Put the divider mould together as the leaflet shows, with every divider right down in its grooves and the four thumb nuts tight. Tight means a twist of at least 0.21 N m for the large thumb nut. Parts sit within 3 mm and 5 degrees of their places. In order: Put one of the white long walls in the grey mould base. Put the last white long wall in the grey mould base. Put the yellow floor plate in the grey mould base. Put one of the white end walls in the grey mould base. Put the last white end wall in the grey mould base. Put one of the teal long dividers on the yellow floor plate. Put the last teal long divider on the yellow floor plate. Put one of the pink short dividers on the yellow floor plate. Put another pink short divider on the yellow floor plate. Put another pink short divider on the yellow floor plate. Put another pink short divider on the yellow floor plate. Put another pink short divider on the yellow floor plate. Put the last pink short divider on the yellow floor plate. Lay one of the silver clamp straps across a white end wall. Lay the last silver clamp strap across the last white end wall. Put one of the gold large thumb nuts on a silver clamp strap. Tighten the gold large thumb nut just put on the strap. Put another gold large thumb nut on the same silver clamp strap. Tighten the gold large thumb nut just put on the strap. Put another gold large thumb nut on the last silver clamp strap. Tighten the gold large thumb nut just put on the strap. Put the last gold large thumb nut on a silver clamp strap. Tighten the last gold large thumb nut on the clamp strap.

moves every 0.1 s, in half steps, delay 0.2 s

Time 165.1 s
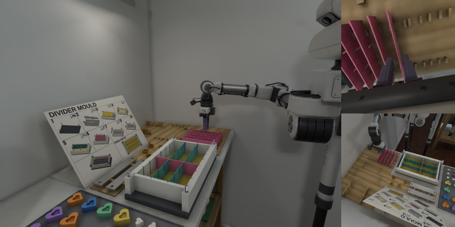C514 R546583496500600501542500591020e636534481

R500500500
R500510500
R500522500498500500503
R500532502
R502534501
R502532501
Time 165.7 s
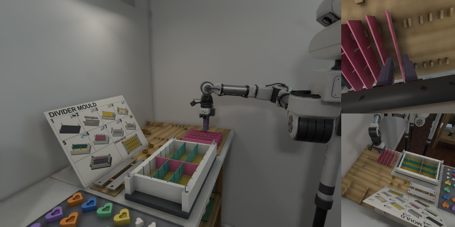C514 R546586495499600500542500591020e636537482

R500526500500500500494
R500520500
R500514500
R500508502500500500505
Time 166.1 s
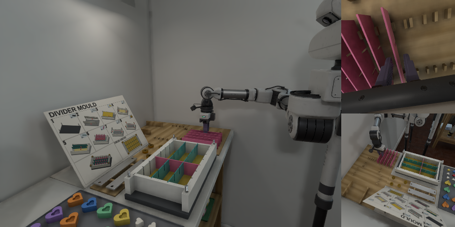C514 R547592496500600500542501591023e636539482

hold
R500500500
R500498500500500500490
R500498500500500500482
